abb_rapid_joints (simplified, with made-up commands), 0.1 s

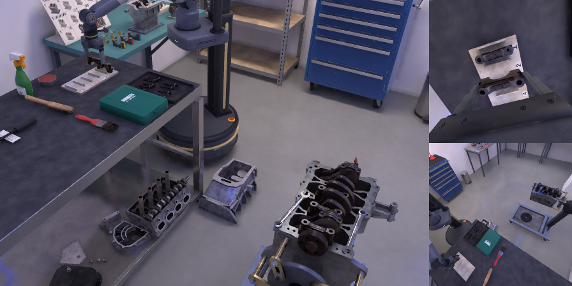R joints -15 68 39 0 73 -15, 680 164 900, 0 0 -100, -50 87 0, 95. Torso joints 530. Base. Camera 1145 2223 1864, -40 -70 -60, -87 49 2
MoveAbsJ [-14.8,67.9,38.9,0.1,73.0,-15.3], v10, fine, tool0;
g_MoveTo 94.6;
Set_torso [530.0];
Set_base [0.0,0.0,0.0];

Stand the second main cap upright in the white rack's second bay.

MoveAbsJ [-14.7,68.9,39.5,0.1,71.5,-15.3], v100, fine, tool0;
g_MoveTo 84.7;
